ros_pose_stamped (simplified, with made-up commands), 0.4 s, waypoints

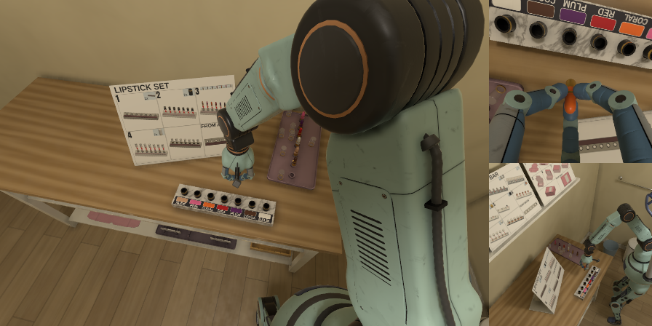R 412 209 127, 2 2 -100, 55 83 3, 9, tips 0 -12 147, 10 6 146, -12 7 146. Base. Head -3 56. Camera 41 206 746, 56 -3 -83, -5 -100 0
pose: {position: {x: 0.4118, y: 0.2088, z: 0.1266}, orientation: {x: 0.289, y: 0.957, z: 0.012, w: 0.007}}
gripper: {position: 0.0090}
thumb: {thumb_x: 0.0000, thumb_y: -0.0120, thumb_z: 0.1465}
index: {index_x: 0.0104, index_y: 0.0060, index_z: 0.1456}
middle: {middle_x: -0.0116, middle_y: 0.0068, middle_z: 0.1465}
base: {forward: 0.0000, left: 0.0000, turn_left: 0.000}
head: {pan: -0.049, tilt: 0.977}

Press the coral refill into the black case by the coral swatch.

pose: {position: {x: 0.3903, y: 0.2850, z: 0.1249}, orientation: {x: 0.360, y: 0.933, z: 0.018, w: 0.012}}
gripper: {position: 0.0000}
thumb: {thumb_x: 0.0000, thumb_y: 0.0000, thumb_z: 0.1407}
index: {index_x: -0.0026, index_y: -0.0009, index_z: 0.1376}
middle: {middle_x: 0.0034, middle_y: -0.0032, middle_z: 0.1374}
base: {forward: 0.0000, left: -0.0001, turn_left: 0.000}
head: {pan: -0.059, tilt: 0.983}
